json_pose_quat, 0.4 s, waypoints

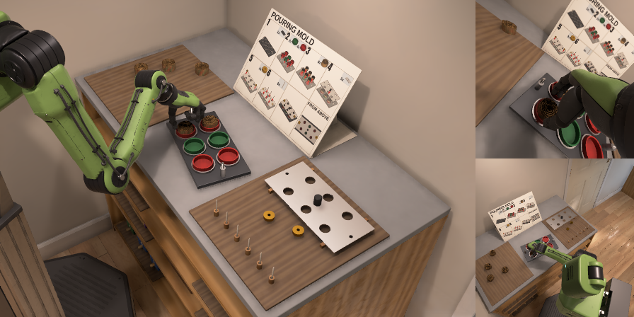R 458 -280 62, 0 0 -100, 89 -46 0, 59, tips 15 10 125, 24 84 126, 6 84 125, -10 40 66. Base. Camera -576 -1015 1120, 64 34 -69, 48 -88 1
{"arm": {"position": [0.458, -0.280, 0.062], "rotation": [0.000, 0.856, 0.517, 0.000], "gripper": 0.059, "thumb": [0.015, 0.010, 0.125], "index": [0.024, 0.084, 0.126], "middle": [0.006, 0.084, 0.125], "ring": [-0.010, 0.040, 0.066]}, "base": [0.000, 0.000, 0.000]}

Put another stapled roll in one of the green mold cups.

{"arm": {"position": [0.486, -0.243, 0.111], "rotation": [0.000, 0.822, 0.570, -0.001], "gripper": 0.064, "thumb": [0.015, 0.007, 0.125], "index": [0.024, 0.087, 0.126], "middle": [0.006, 0.087, 0.125]}}
